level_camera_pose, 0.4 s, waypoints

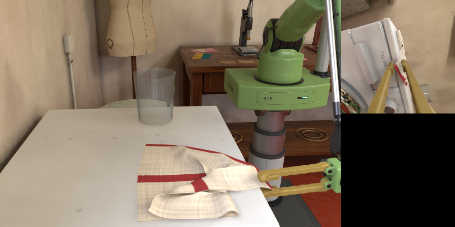R 196 397 607, -99 10 -6, -10 -99 0, 20. Camera 1244, 0 37 93, 100 0 0
R549599402401510494490401500020

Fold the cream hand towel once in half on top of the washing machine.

R549598402401510494490400500000
